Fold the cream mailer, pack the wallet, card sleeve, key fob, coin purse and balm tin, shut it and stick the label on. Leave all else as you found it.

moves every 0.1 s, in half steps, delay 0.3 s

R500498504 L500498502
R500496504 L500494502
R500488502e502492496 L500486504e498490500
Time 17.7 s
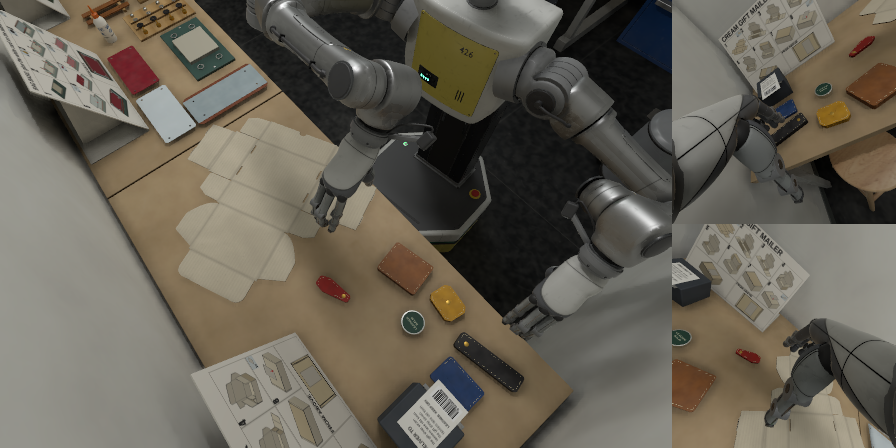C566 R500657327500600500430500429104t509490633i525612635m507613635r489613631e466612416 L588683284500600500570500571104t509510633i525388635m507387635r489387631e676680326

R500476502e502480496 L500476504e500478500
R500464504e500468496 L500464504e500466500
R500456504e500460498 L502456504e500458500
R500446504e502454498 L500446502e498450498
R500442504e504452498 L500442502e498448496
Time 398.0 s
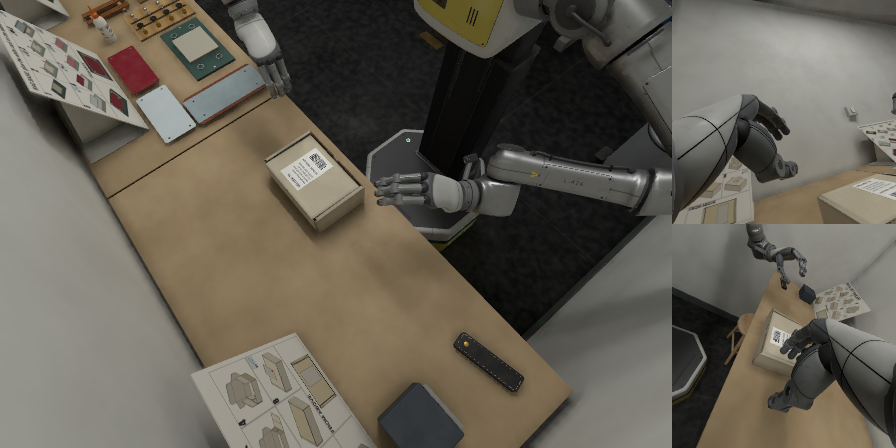C566 R456664421504600499543498410077t511505634i525598636m506598635r489598631e449645524 L520663336407536510538588529053t513483634i525415635m507414636r488414631e655635320

Lt498510500i500490500m500491500r500490500
hold
hold
hold
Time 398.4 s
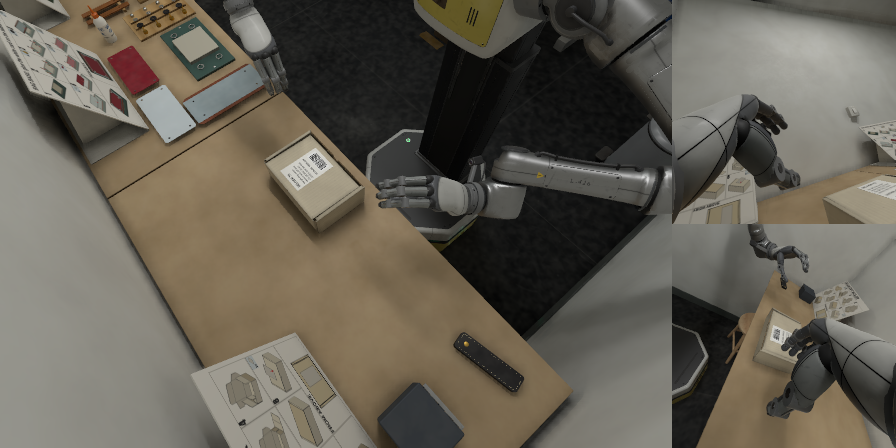C566 R455663422504600500543498410085t510500634i525602636m507602635r489602631e449644524 L521662335407536509537588529080t511497634i525401635m506401636r488400631e656633320

hold
hold
hold
hold
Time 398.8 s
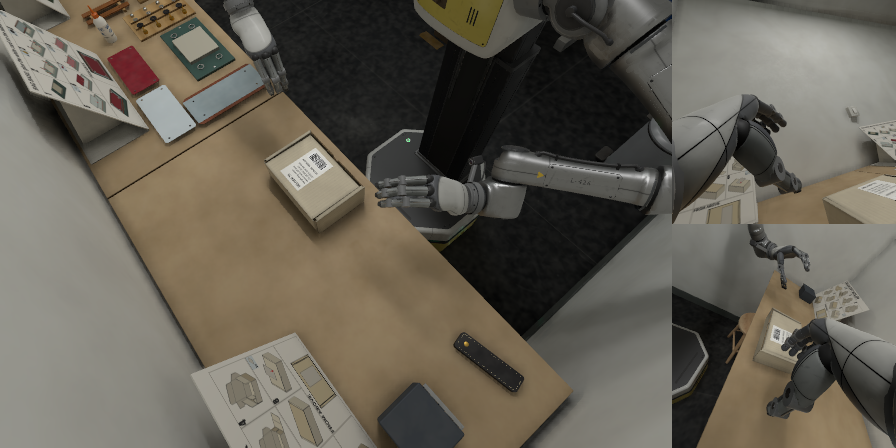C566 R455663422504600500543498410085t510500634i525602636m507602635r489602631e449644524 L521662335407536509537588529086t510500634i525398635m506399636r488398631e656633320

hold
hold
hold
hold
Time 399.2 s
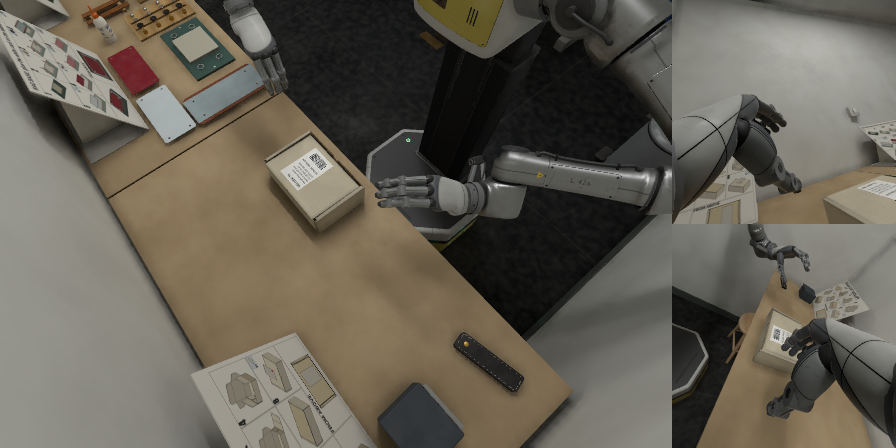C566 R455663422504600500543498410085t510500634i525602636m507602635r489602631e449644524 L521662335407536509537588529086t510500634i525398635m506399636r488398631e656633320

done
